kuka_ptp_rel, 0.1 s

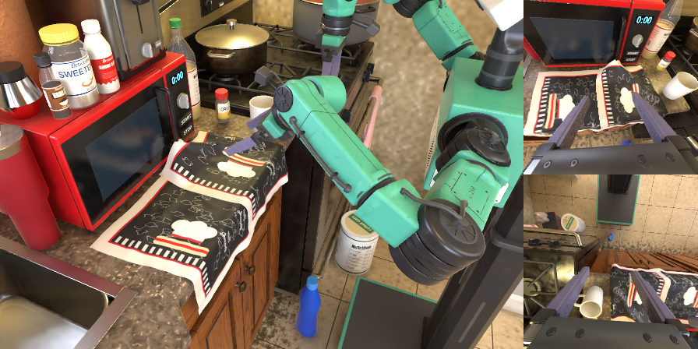R joints 133 24 -108 81 -52 97 -126, 391 -25 202, 0 0 -100, 0 100 0, 80. L joints 110 83 -87 114 -94 63 34, 507 232 181, 74 -18 -65, -9 -98 17, 80. Torso joints 710. Camera 202 842 622, 31 -72 -62, -92 -39 0

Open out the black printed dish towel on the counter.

R: PTP_REL {A1 -0.03, A2 0.03, A3 -0.01, A4 0.05, A5 -0.03, A6 -0.04, A7 0.00}
L: PTP_REL {A1 1.29, A2 -0.47, A3 -1.06, A4 -0.22, A5 -2.30, A6 1.29, A7 0.27}
